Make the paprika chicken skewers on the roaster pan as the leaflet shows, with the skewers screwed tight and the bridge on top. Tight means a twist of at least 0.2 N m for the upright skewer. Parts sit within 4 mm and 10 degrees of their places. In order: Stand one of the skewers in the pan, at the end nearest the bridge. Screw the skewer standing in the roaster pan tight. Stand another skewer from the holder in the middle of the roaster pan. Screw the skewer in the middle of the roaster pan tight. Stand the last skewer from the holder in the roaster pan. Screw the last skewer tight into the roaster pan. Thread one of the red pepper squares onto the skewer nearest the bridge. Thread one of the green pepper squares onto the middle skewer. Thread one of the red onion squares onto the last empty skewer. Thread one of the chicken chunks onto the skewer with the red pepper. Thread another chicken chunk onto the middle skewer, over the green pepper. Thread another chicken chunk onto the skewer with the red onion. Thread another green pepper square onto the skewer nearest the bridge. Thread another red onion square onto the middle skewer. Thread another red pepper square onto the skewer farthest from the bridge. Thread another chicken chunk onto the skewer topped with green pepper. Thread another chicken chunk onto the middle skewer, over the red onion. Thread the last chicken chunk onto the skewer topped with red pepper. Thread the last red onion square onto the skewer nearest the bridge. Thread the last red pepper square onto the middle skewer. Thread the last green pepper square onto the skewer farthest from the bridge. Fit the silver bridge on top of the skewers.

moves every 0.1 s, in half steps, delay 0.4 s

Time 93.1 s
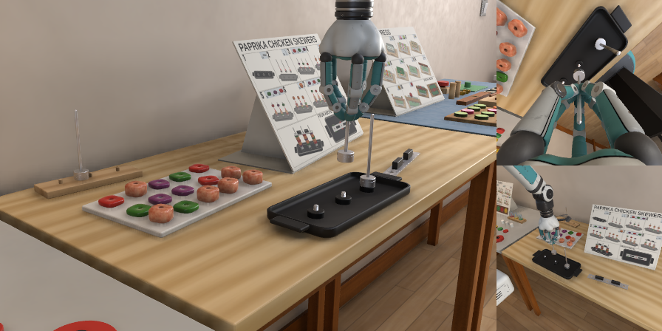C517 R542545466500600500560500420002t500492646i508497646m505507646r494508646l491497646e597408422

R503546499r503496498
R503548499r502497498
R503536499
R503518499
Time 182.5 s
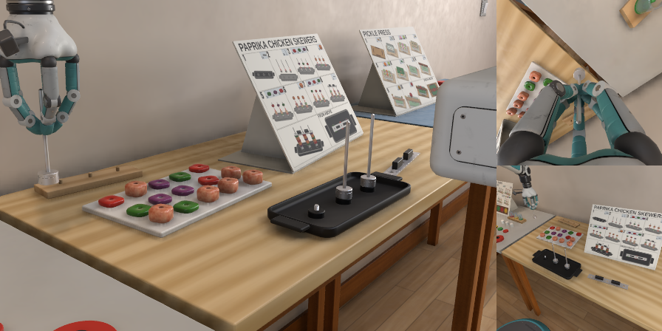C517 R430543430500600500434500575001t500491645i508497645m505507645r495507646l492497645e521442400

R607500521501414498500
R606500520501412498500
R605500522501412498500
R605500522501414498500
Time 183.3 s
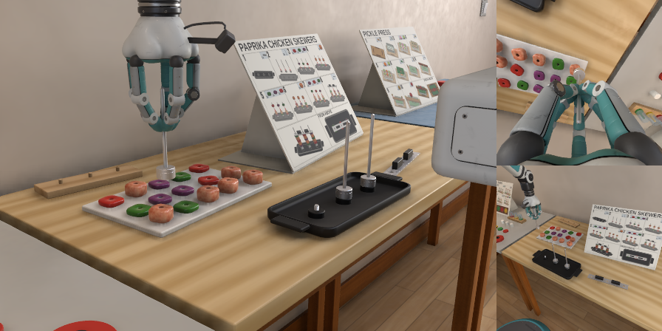C517 R472543439499600500407499464001t500491645i508497645m505507645r495507646l492497645e544418401

R603500521503416499500
R601500521501418498500
R599500520501418498500r506491493l508504495
R589500518501424498500
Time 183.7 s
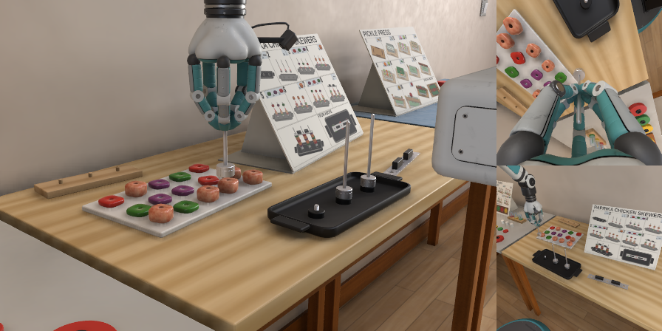C517 R495544443499600499447499415001t500491645i508497645m505507645r495507646l492497645e557412400

R578500514501436498500
R558500511500452500500
R538498508500470500500
R518498503501484498500
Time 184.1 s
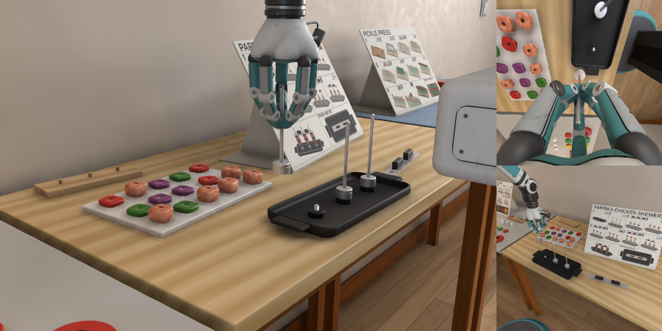C517 R516544448499600500506500400001t500491645i508497645m505507645r495507646l492497645e567407399

R506498500
hold
hold
hold
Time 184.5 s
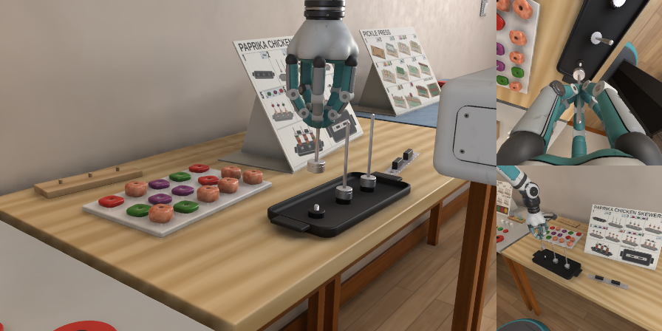C517 R529544450499600499542500409001t500491645i508497645m505507645r495507645l492497645e573406398

hold
hold
hold
hold
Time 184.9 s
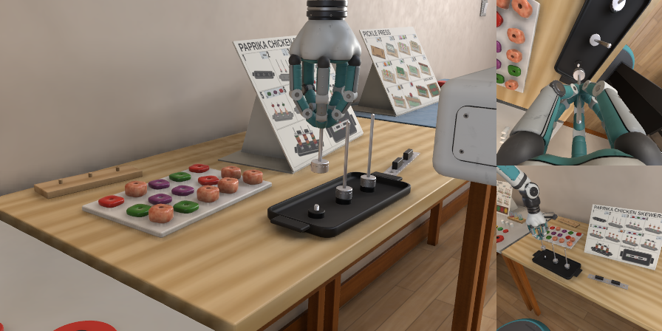C517 R529544450500600500544500410001t500491645i508497645m505507645r495507645l492497645e573406398

R501490498r507491493l508502495
R499482497
R499478497
R501482498
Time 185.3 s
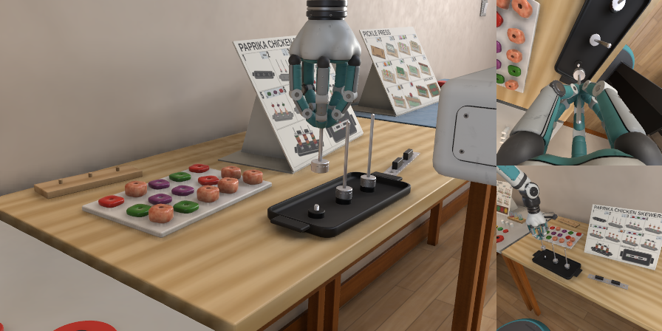C517 R529544450500600500544500410001t500491645i508497645m505507645r495507645l492497645e573406398

R501490498
hold
hold
hold
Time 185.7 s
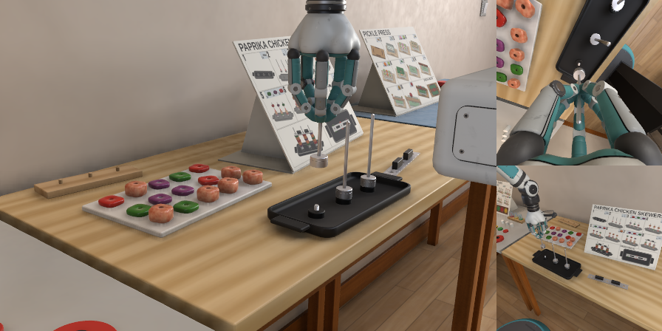C517 R529542450500600500544500410001t500491645i508497645m505507645r495507645l492497645e574405396

hold
hold
hold
hold
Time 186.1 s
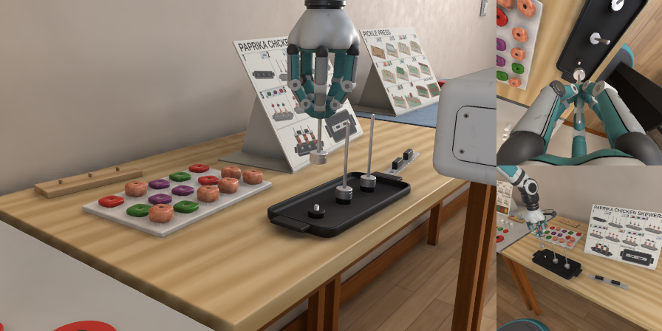C517 R528541450500600500544500410001t500491645i508497645m505507645r495507645l492497645e574405396

hold
R503508499
R503520499502498501500
R502540501
R502554501
R502554501
R503546499
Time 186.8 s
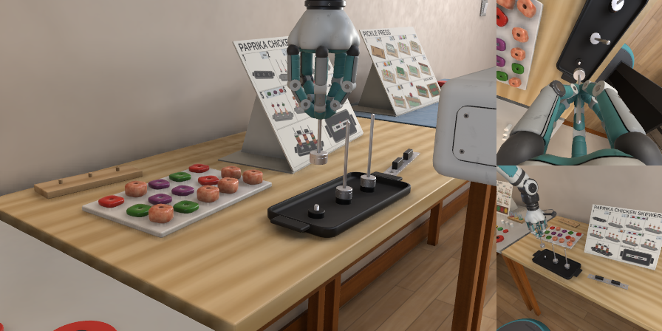C517 R528541450500600500544500410001t500491645i508497645m505507645r495507645l492497645e574405396

R503532499t499508495i490504494m496492495
R503520499
hold
hold
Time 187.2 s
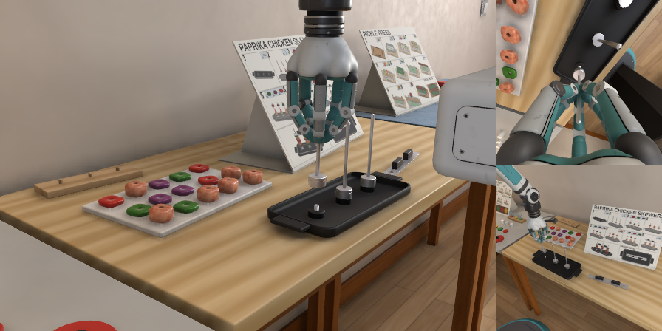C517 R528552450500600500545500411001t500491645i508497645m505507645r495507645l492497645e569408403

R503498499
hold
hold
hold
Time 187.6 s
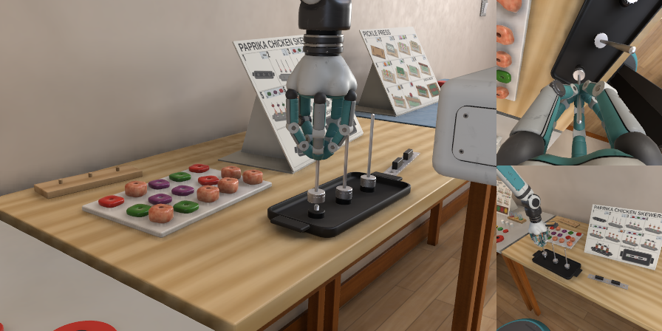C517 R528557450500600500545500411001t500491645i508497645m505507645r495507645l492497645e566410406

hold
R504502500
R504506500
R504508500
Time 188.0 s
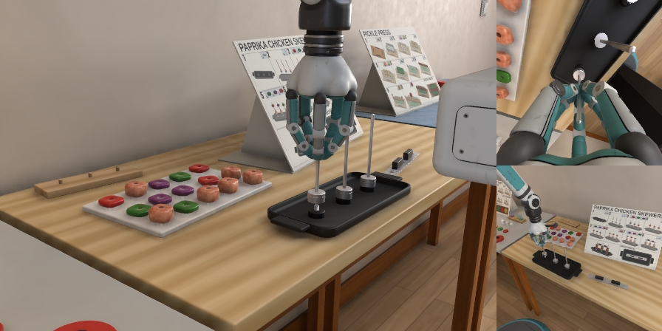C517 R528557450500600501545500411001t500491645i508497645m505507645r495507645l492497645e566410406

R503508499
R503508499
R503506499
R502502501
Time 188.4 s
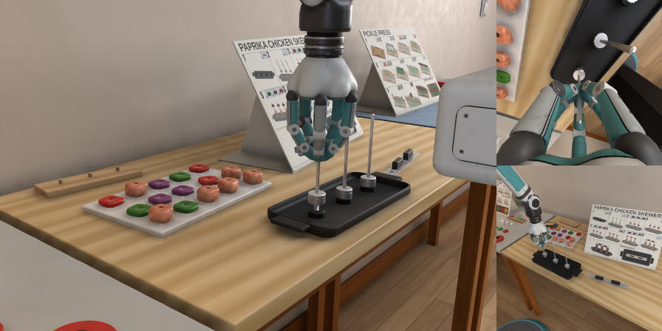C517 R529558450500600501545500411001t500491645i508497645m505507645r495507645l492497645e565410406

hold
Rt499508495i489504493l507504496
hold
hold
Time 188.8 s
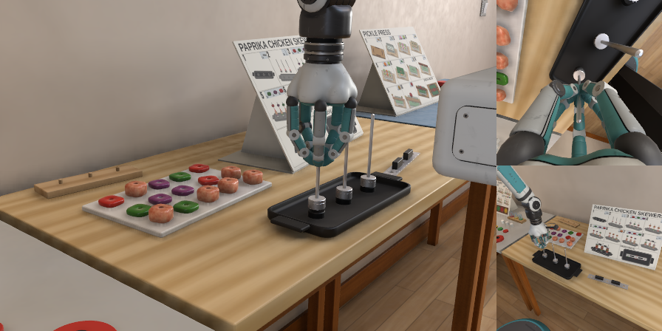C517 R529560450500600501545500411001t500491645i508497645m505507645r495507645l492497645e564411408

R503500499499544502500
R504500500499588502500
R504500500500606500500r506490493l508502496
R504500501498606499500
R504500501499606502500t499508496i490506493m494494495r504489493l509500495
R504500501499606502500
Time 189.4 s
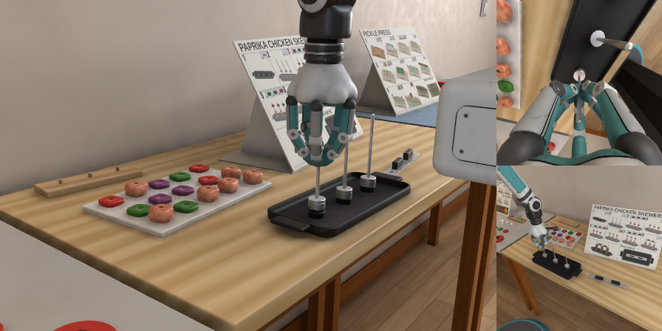C517 R529560450500600500524501403001t500491645i508497645m506506645r495507645l491498645e564411408

R504500501500606500500t500507497i491504494m493494495l510499495
R504500501498606499500m493494495
R504500500500606500500t500506496i491504494m493495495r503489493l508497496
R504500500500608500500t500506496i492504495m493496496r502490494l507497497
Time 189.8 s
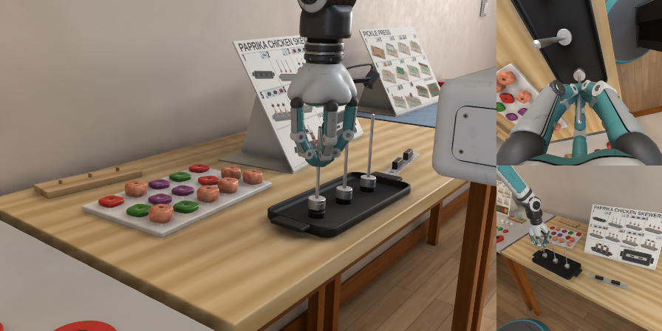C517 R529560450499600500448500414002t500491645i508497645m507506645r497508645l491499645e564411408

R504500500499608502500t500505497i493504496m494497497r501491495l506496497
R504500501499606502500m493497497l507497497
R504500501500606500500t500506496i492504495m493496496r502490494l508497496
R504500501500606500500t500505497l508500496
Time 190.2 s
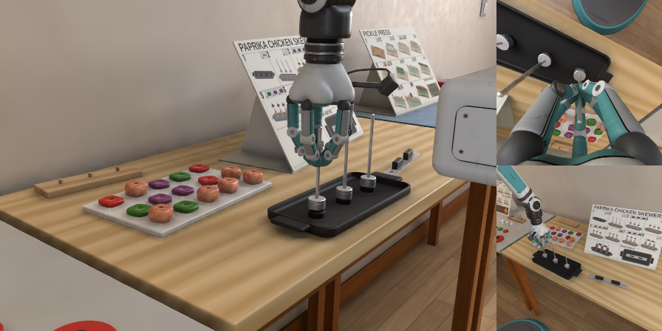C517 R529560450500600500403500476002t500492645i508497645m507506645r496508645l492499645e564411408

R504500501499606502500i492503495r501490495l509503494
R504500501499606502500t500506497m492496496r501489495
R504500501500606500500t500507496i491504494m492496495l510503493
R504500501500606500500r501489494
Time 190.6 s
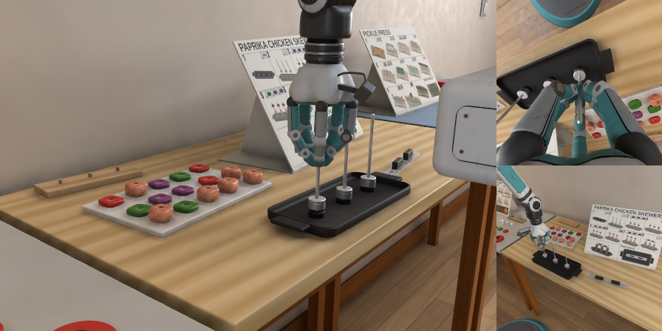C517 R529560450500600500415500553002t500491645i508497645m507507646r496508645l492497645e564411408

R504500501499606502500l509503494
R504500501499606502500m492497496
R504500501500606500500
R504500501500606500500
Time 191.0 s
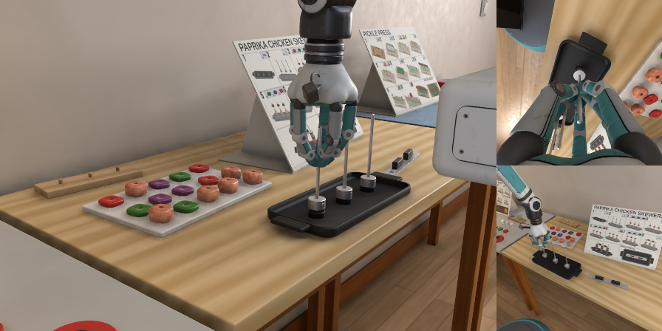C517 R529560450500600500477500597002t500491645i508497645m507506645r496508645l492497645e564411408

R504500501499608502500
R506500502499608502500i491505494m491496496r501489495l510503494
R506500502500606500500
R504500501500606500500
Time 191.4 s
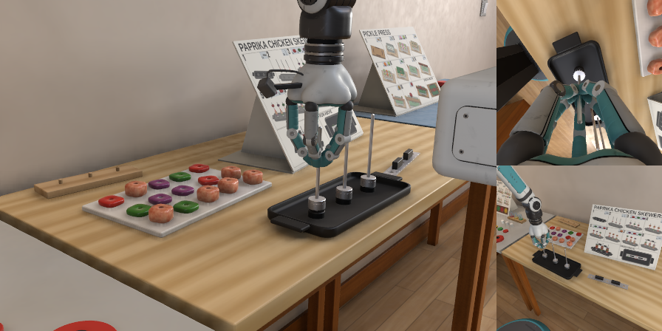C517 R529560450500600500553500585001t500491645i508496645m506506645r496507645l492497645e564411408

R504500501500606500500i492506494m493497496r501490495
R504500501500606500500
R504500500500606500500
R504500500499578502500i493505495m494497497r500490495l510503494
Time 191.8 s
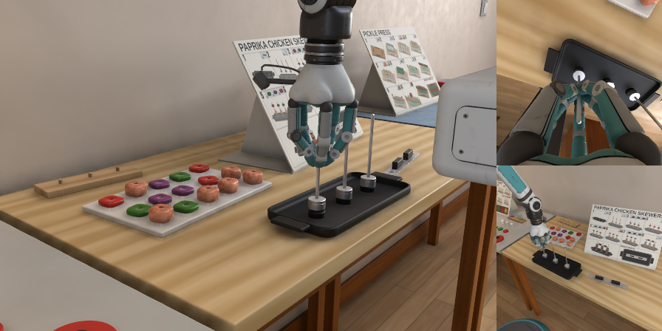C517 R529560450500600500598500521001t500491646i508496645m505506645r495507645l492497645e564411408

R504500501500536500500
hold
R504500500500500500500
hold
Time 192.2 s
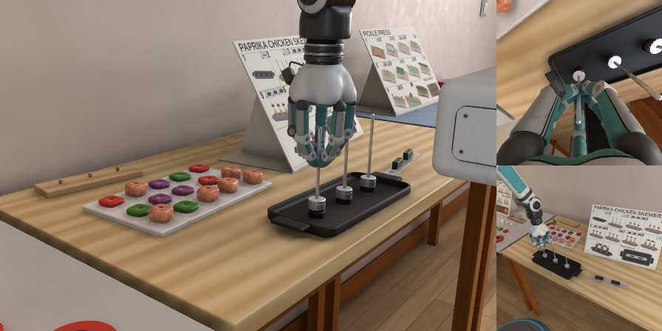C517 R529560450500600500585500448001t500491645i508497644m505507645r495507645l492497645e564412408

Rm495497497r502492496
Rt500503498i497502498m498499499r501496498l505502497
Rt500499500i501500500m500501500r500500501l500501500
Rr499500500l499500500
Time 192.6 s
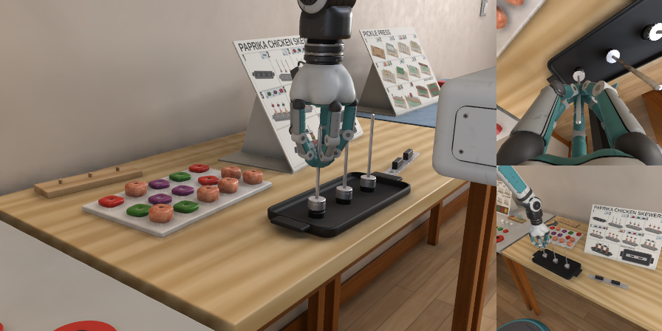C517 R529560450500600500580500440001t500491645i507497644m504507646r494507645l491496645e564412408

Ri501500500m500501500r499500500
Rt500499500i501500500m501501500r499501499l499500500
Ri502500500m501502500
R502498501t500494499i505499500m504505500r497505499l495498499
Rt500490500i509498501m506507501r495507501l491497500
Rr496507501l490497500
Rt500495501i506498502l494499501
Rt500499501m502502500l498500501
hold
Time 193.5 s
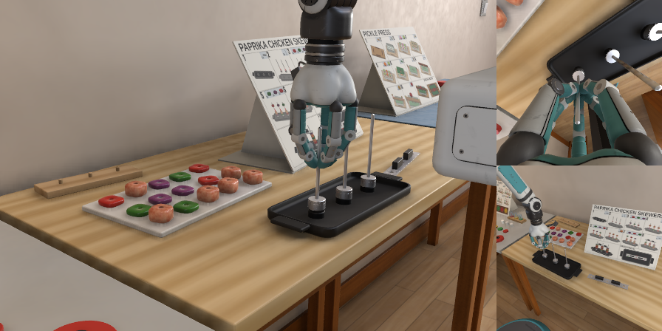C517 R529560450500600500580500441008t500488646i511496645m506510646r492509645l488496646e564412408

hold
hold
R503498499500474500500
R503498499500432500500
R503498499500404500500
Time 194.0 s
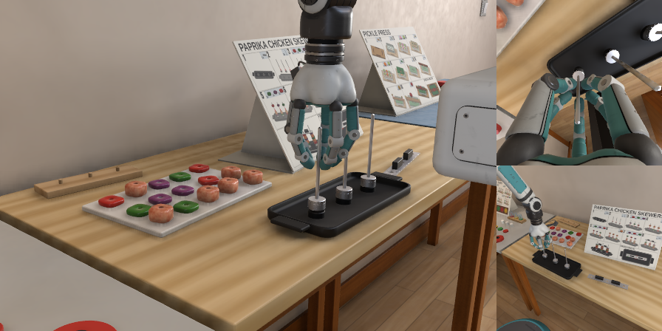C517 R529560450500600500581500441024t500479647i519494646m512516646r488516646l480493647e564412408

R502498501502396501500
R502498501502396501500
R503498499500396500500
R503498499500396500500
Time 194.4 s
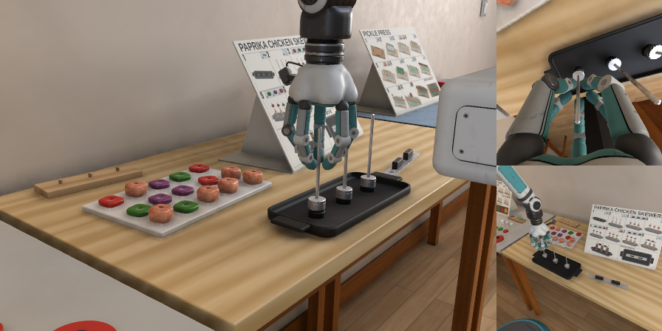C517 R529560450500600500595500470024t500480647i519494646m512516646r488516646l480494647e564412408

R503498499500396500500
R504500500500396500500
R502500501500396500500
R502498501500396500500
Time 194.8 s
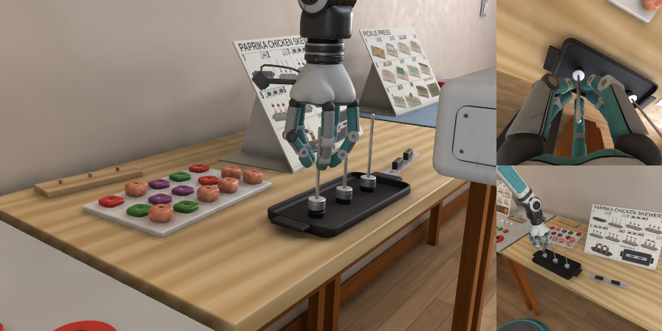C517 R529560450500600500589500545024t500480647i519494646m512516646r488516646l480494647e564411408

R503498499500396500500
R503498499500396500500
R503498499500396500500
R502498501502396501500
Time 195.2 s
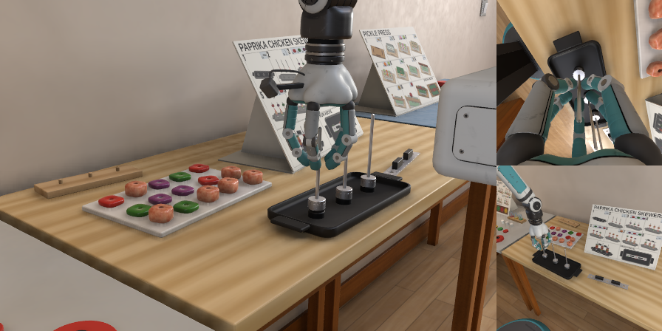C517 R529560450500600500532500595024t500480647i519494646m512516646r488516646l480494647e564412408

R502500501502394501500
R503500499501394498500
R503498499501396498500
R503498499500396500500i501500500
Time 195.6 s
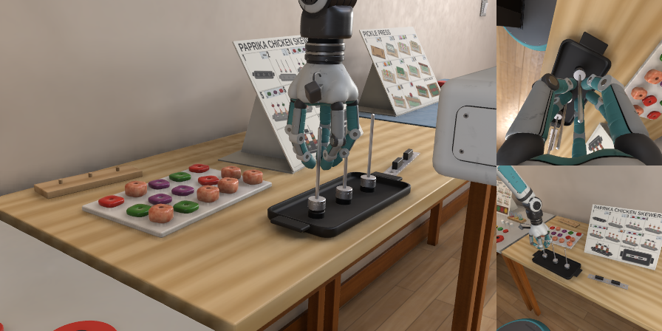C517 R529560450500600500457500590024t500480647i519494646m512516646r488516646l480494647e564411408

R503498499500396500500
R503498499500396500500
R502498501500396500500
R502498501502396501500
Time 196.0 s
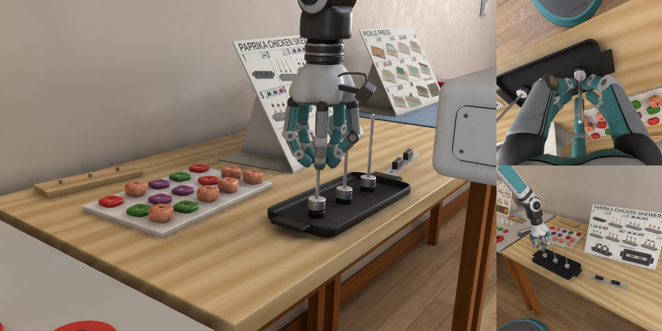C517 R529560450500600500403500524024t500480647i519494647m512516646r488516646l480494647e564411408

R503500499502396501500
R503498499500396500500
R503498499500396500500
R502498501500396500500
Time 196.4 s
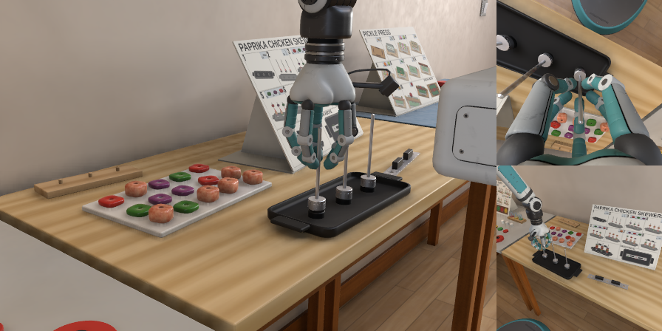C517 R529560450500600500414500449024t500479647i519494647m512516646r488516646l480494647e564411408

R503498499502396501500
R503498499502396501500
R503498499501396498500t500501500l501500500
R502500501501426498500t500505500i496501500m498497500r502497500l504501500
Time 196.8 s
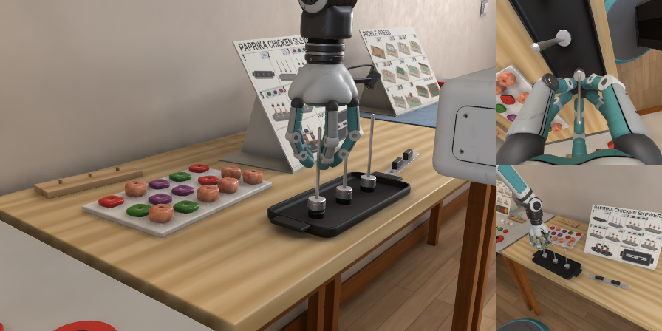C517 R529560450500600500465500406024t500479647i519494647m512516646r488516646l480494647e564411408

R502500501500468500500t500508500i493502500m496494500r504494500l507502500
Rt500505500i490503500m494492500r503496500l505502500
Rt500506500i495502500m497496500r503496500l505502500
Rt500504500i495502500m497496500r503496500l505502500
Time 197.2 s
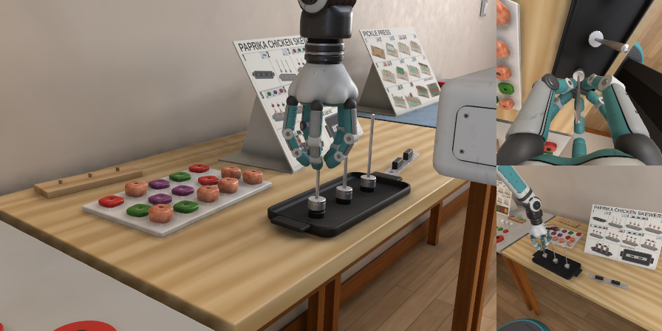C517 R529560450500600500538500408024t500480647i519494647m512516646r488516646l481494647e564411408

Rt500505498i495502497m497496497r504495497l506502497
Rt500501500i498500500m499499500r501499500l502500500
Rt500502499i497501499m499498499r501498499l503501499
R503500499t500508496i488504494m493491494r507491494l511503494
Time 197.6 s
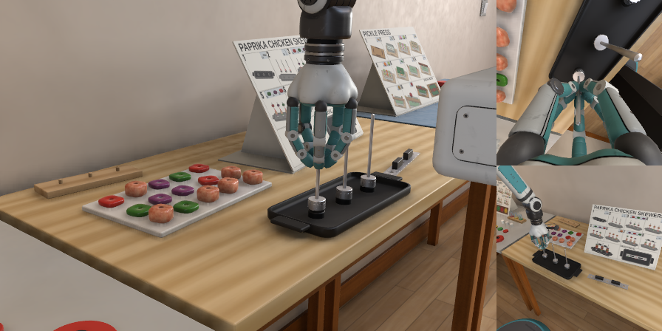C517 R529560450500600500545500410010t500487647i512496647m507510647r492511647l486496647e564412408

Rt500503499i497501499m499498499r502498499l503501499
Rt500505500i494502501m497496500r501500500l501500500
R504498500500502500500t500501500i494501502m500499500r501499500l502501499
R504498500500532500500t500510493i485504489m491488490r509487490l516505489
R503500499499572502500t500518486i474508476m485479479r516477479l527509479
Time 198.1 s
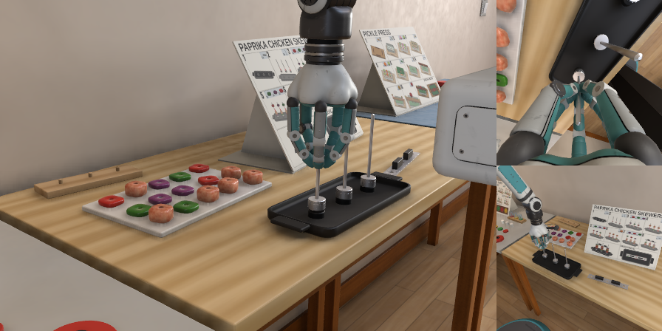C517 R529560450500600500544500410004t500490646i509497647m505509646r494508646l490497646e564412408

R502500501499596502500t500520485i472509472m484477477r517476477l529509476
R502498501500604500500t500521484i471509472m482477476r518475475l530510474
R502496501500604500500i471509473l530509475
R504496501500604500500r516475476
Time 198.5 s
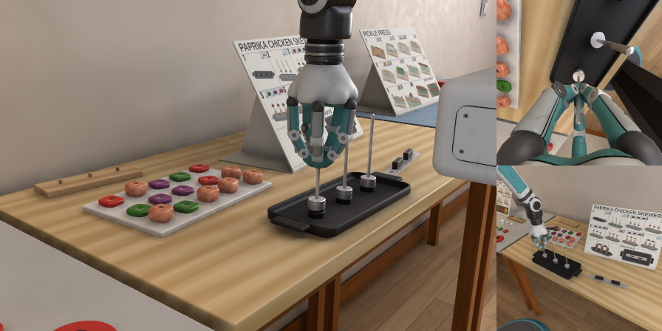C517 R529560450500600500529500404001t500492646i506498648m504507646r494508646l491497646e564412408

R504496501500604500500t500520485l529508476
R504496501500604500500
R504496501499604502500
R504496501499606502500
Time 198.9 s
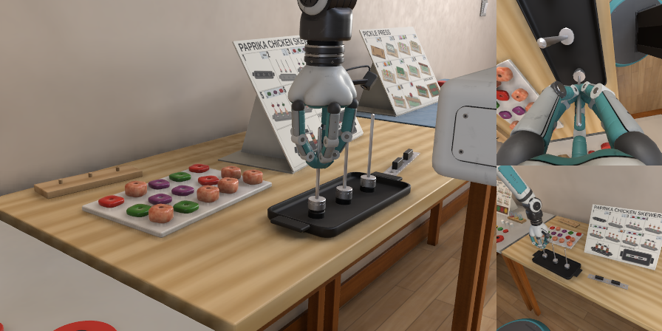C517 R529561450500600500446500416000t500493645i507498646m505506645r496508645l492498645e564412409

R503496503500606500500m480478476r515474476
R503496503500604500500
R503496503500604500500
R503496503500604500500
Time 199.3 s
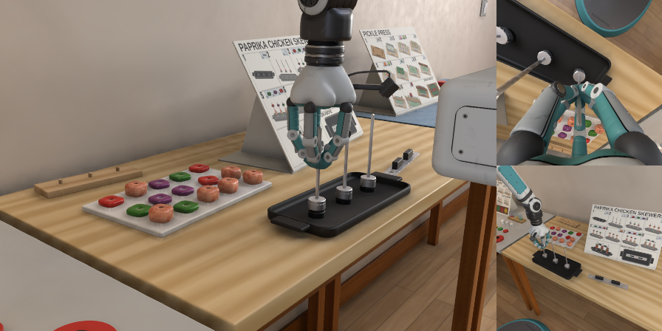C517 R529561450500600500405500468000t500493645i507498646m505506645r496508645l492498645e564412409

R505496504500604500500
R505496504499604502500
R505496504499604502500i471511474m479479476r514473476
R506496502500604500500
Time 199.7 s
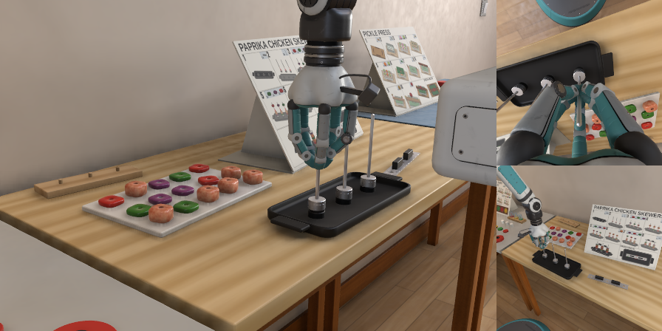C517 R529561450500600500410500544000t500493645i507498646m505506645r496508645l492498645e564412409

R506496502500606500500
R506496502500606500500
R506496502500604500500
R506496502500604500500
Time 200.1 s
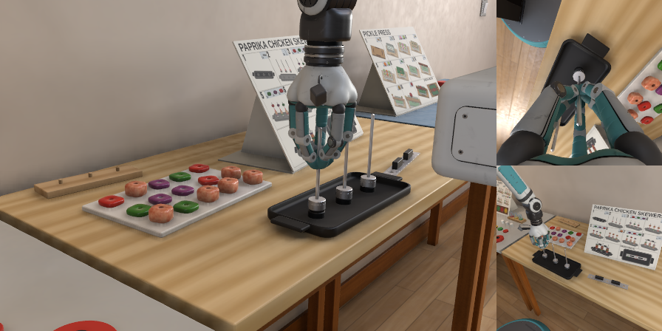C517 R528561450500600500467500594000t500493645i507498646m505506645r496508645l492498645e564412409

R506496502500604500500
R506496500500604500500m479480476r514473475l529507476
R506496500500604500500
R506496500500604500500
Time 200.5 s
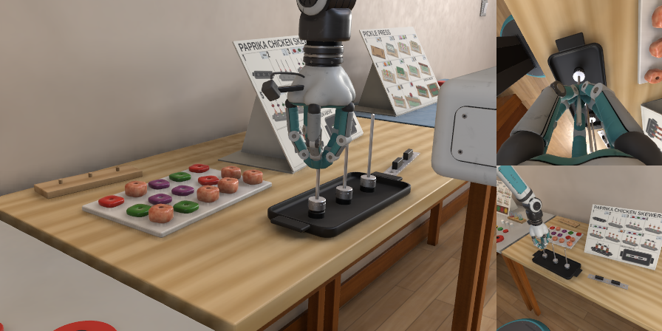C517 R528561450500600500542500591000t500492645i507497646m504506645r496507645l492498645e564412409

R506496500500604500500
R504496500500606500500
R504496500499606502500m480480478l529509476
R504496500499602502500
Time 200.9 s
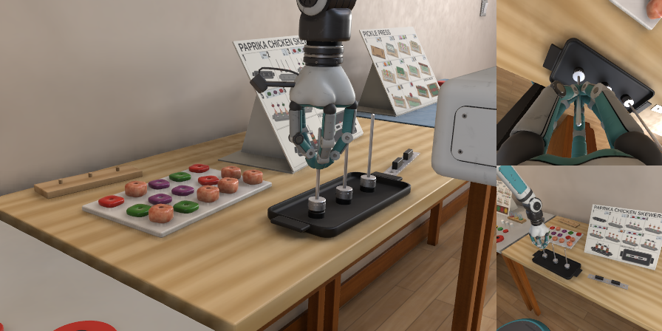C517 R529561450500600500594500535000t500492645i507498646m503506644r495507645l492497645e564412409

R504496500500568500500
R503496499501528498500
hold
Rt500519486i473509476m481482479r515475476l528508476
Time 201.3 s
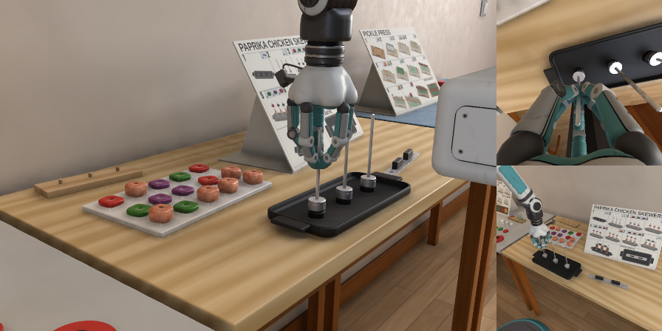C517 R529561450499600500591501459000t500492645i506498646m503506644r494506645l492497645e564412409

Rt500513491i481507485m487487487r510482485l520506485
Rt500506497i492503495m494495496r505492495l509503495
Rt500500499i501500500m500499500r501500500l501500500
Rt500499500m500501500r500501500l500500499
